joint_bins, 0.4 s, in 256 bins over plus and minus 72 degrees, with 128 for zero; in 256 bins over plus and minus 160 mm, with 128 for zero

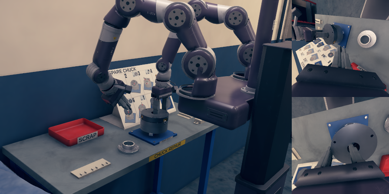R joints -27 31 41 90 -2 19 28, 382 -26 113, -1 -2 -100, -2 100 -2, 52. L joints 30 30 36 96 50 55 -71, 375 209 191, 2 -71 -71, -2 71 -71, 4. Torso joints 867. Base. Camera -486 1050 616, 64 -71 -30, -73 -68 7

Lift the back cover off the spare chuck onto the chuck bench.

128 128 128 128 128 128 128 34 128 128 128 128 128 128 128 0 128 128 128 128
